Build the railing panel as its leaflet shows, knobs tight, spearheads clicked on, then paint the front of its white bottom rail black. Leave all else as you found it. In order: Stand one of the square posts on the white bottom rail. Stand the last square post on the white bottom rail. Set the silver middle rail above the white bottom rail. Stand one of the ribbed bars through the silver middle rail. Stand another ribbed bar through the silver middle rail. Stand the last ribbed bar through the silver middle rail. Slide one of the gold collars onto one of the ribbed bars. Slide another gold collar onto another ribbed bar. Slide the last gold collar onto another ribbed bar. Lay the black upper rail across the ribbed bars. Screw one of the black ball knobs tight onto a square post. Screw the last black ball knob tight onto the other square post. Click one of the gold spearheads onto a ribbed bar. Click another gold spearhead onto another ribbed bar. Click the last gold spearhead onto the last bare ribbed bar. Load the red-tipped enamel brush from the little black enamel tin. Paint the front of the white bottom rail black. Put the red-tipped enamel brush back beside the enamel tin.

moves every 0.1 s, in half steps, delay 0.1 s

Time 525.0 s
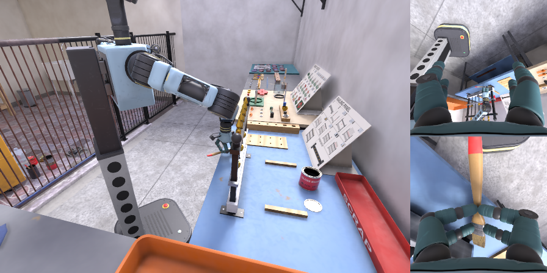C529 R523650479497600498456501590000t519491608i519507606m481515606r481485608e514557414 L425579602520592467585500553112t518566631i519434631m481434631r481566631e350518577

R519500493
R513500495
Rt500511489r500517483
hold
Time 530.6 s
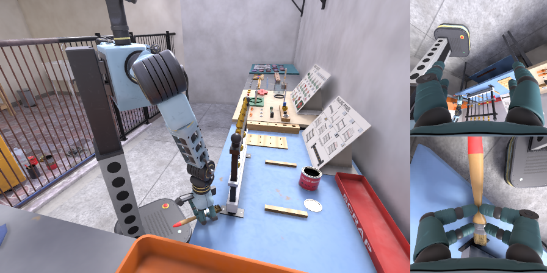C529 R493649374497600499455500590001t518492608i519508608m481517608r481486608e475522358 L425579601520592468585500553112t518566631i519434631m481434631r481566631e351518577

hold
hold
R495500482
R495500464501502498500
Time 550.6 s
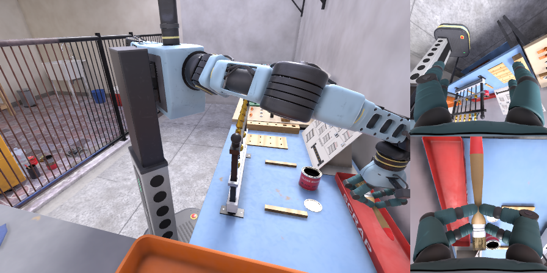C529 R609609348500600500403500525001t519491608i519508608m481517608r481483608e538526338 L476579577520592468584500554112t518566631i519434631m481434631r481566631e402518552

hold
hold
hold
hold
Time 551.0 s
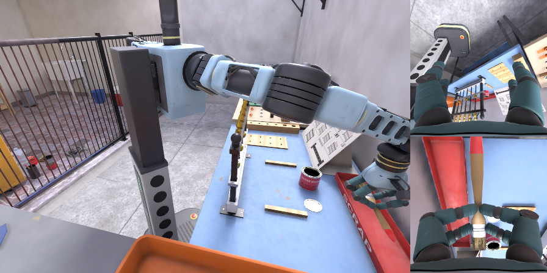C529 R610610347500600500403500525001t519491608i519508608m481517608r481483608e539527338 L477579577520593468585500553112t518566631i519434631m481434631r481566631e402518552

hold
hold
R498514504
R493530510
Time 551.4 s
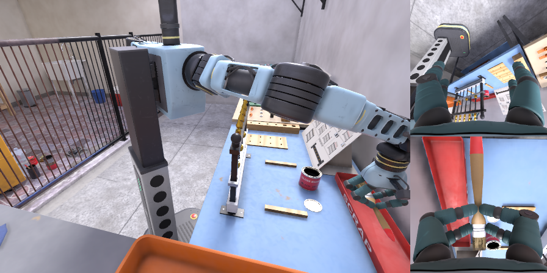C529 R609609347500600500403500525001t519491608i519508608m481517608r481483608e539527338 L477579577520592468584500554112t518566631i519434631m481434631r481566631e402518552

R490556517
R487578527
R486602533
R484618539
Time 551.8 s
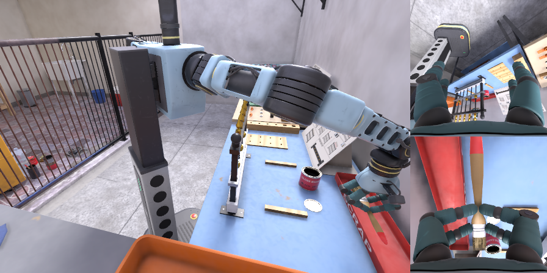C529 R608616350500600500403500525001t519491608i519508608m481517608r481483608e540528339 L477579577520592468584500553112t518566631i519434631m481434631r481566631e402518552

R483626541
R482624538
R485614531
R488600521
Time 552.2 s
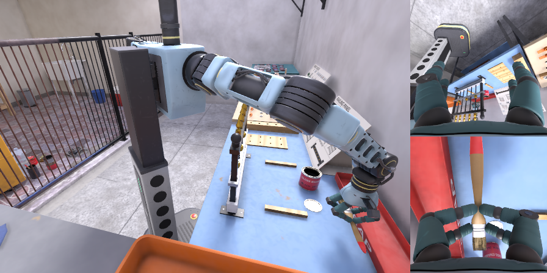C529 R606635356500600500403500525001t519491608i519508608m481517608r481483608e546535343 L477579577520593468584500554112t518566631i519434631m481434631r481566631e402518552

R493578510
R496558505
R497536501
hold
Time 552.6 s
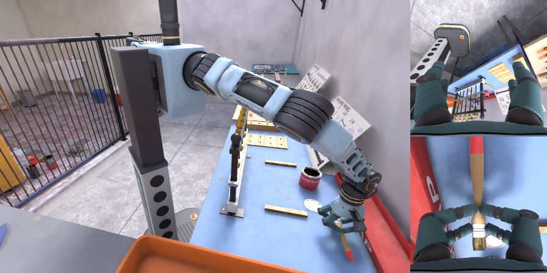C529 R605648358500600500403500525001t519491608i519508608m481517608r481483608e550543348 L477579577520593468584500553112t518566631i519434631m481434631r481566631e402518552

hold
hold
Ri500485484
hold
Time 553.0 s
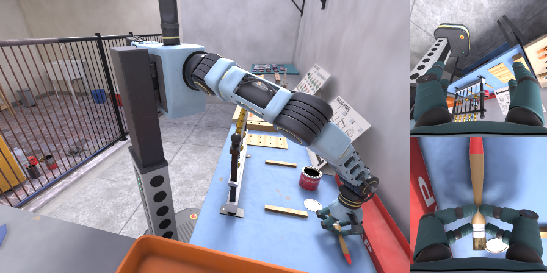C529 R605652358500600500403500525001t519491608i519508608m481517608r481483608e550544349 L477579577520592468584500553112t518566631i519434631m481434631r481566631e402518552

hold
R498508499
R498518499
R498526499
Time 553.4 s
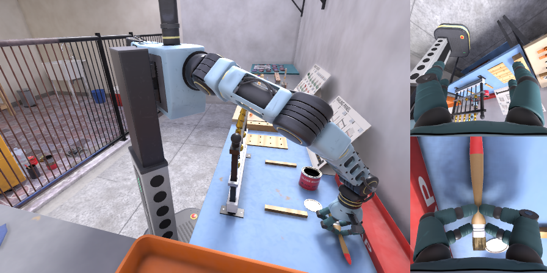C529 R605652358500600500403500525001t519491608i519508608m481517608r481483608e550544349 L477579577520592468584500553112t518566631i519434631m481434631r481566631e402518552

R500526500500502500500
R498518499
R498510499
hold
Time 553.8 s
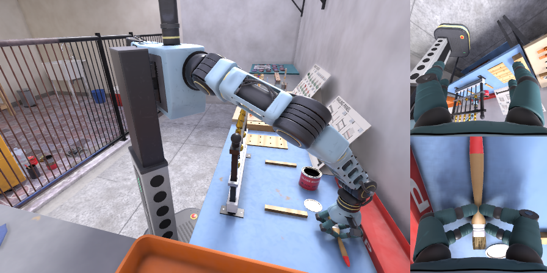C529 R605656358500600500403500526001t519491608i519508608m481517608r481483608e551547350 L477579577520592468584500554112t518566631i519434631m481434631r481566631e402518552

hold
hold
hold
Rt500505497i500492493m500490493r500510494
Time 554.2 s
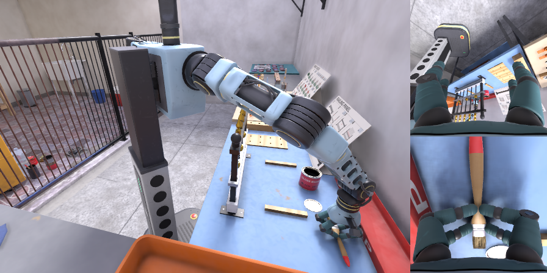C529 R605656358500600499403500526001t519491608i519508607m481517608r481483608e551547351 L477579577520592468584500554112t518566631i519434631m481434631r481566631e402518552

Rt500499500i500500501m500501500r500500499
Rt500498500i500502500m500502500r500498500
Rt500496500i500504500m500504500r500496500
Rt500486501i500515501m500507502r500492502
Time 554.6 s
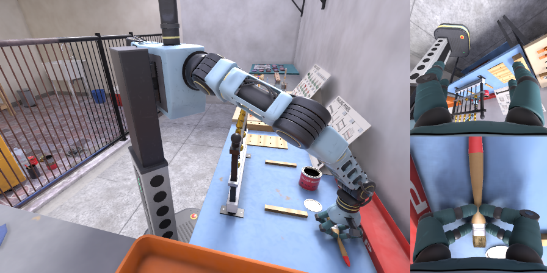C529 R605656358500600499403500526002t518490608i519509607m481519608r481481609e551547351 L477579577520592468584500553112t518566631i519434631m481434631r481566631e402518552

Rt500483501i500517501m500509504r500491503
Rt500489501i500512501m500505502r500495501
Rt500496501m500501500r500499500
R498492499i500501501m500500499r500501499
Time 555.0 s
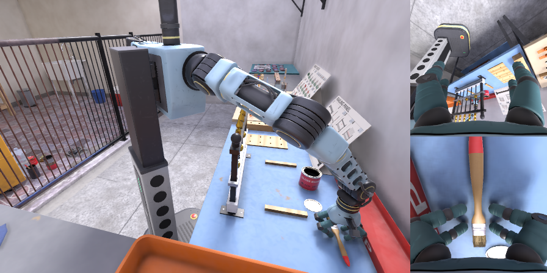C529 R605656358500600500403500526032t518475609i519524609m481526611r481473611e551547351 L477579577520592468584500553112t518566631i519434631m481434631r481566631e402518552

R498478499r500501499
R500458500
R497436501
R498420499
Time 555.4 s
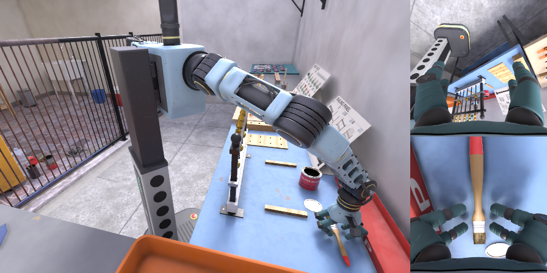C529 R605654358500600500403500526034t518475610i519525609m481526610r481474610e551546349 L477579577520593468584500553112t518566631i519434631m481434631r481566631e402518552

R498408499
R498400499
R498394499
R498392499
